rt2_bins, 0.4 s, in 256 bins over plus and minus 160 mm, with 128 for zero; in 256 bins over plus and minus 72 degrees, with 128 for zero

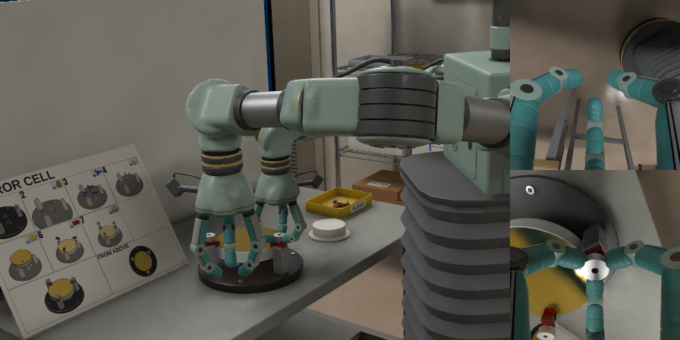R 443 -131 90, 0 0 -100, 22 97 0, 21, tips 0 -18 132, 15 10 132, -16 9 132. L 534 264 210, 0 0 -100, 0 -100 0, 29, tips 0 23 146, 20 -11 147, -19 -11 147. Base. Camera 491 1294 647, 0 -96 -27, -100 2 -6

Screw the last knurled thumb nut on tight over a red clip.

0 128 128 128 129 128 120 201 128 122 128 133 131 129 123 132 129 128 128 128 128 128 128 202 128 128 128 128 128 128 128 128 128 128 128 128
